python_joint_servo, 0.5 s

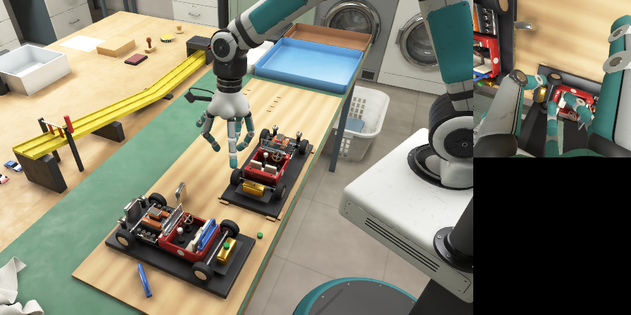R joints -26 20 110 12 52 125, 478 253 153, -10 13 -99, -28 -95 -10, 43, tips 0 -29 146, 112 -36 130, 17 24 146, -17 24 146, -112 -37 130. Torso joints 687. Base. Camera -86 715 730, 57 -50 -65, -66 -75 0
arm.servo_j([-0.460, 0.350, 1.922, 0.207, 0.905, 2.179])
arm.gripper.move(0.043)
arm.move_thumb(0.000, -0.029, 0.146)
arm.move_index(0.112, -0.036, 0.130)
arm.move_middle(0.017, 0.024, 0.146)
arm.move_ring(-0.017, 0.024, 0.146)
arm.move_little(-0.112, -0.037, 0.130)
torso.move(0.687)
base.move(0.000, 0.000, 0.000)

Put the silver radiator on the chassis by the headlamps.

arm.servo_j([-0.540, 0.611, 1.603, 0.431, 0.986, 2.802])
arm.move_index(0.113, -0.037, 0.129)
arm.move_ring(-0.017, 0.023, 0.146)
arm.move_little(-0.112, -0.036, 0.130)
